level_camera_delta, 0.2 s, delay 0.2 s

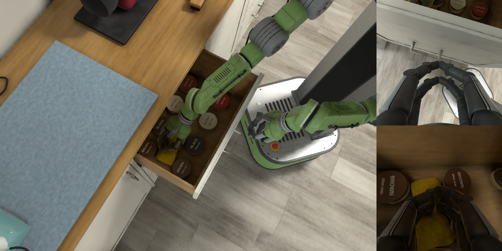R -79 1127 280, -49 76 -43, -79 -17 59, 0, tips 18 -3 147, 18 6 148, -18 0 145, -18 -18 146. L 243 987 298, -41 91 11, 26 0 97, 0, tips 18 4 146, 18 -5 146, -18 -5 146, -18 5 146. Camera 1760, 1 95 31, 100 -1 0

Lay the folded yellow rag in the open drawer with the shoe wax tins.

R500493501501500500505t500485499i500512497m500518501r500499500 L499500500t500474483i500537473m500537473r500463473
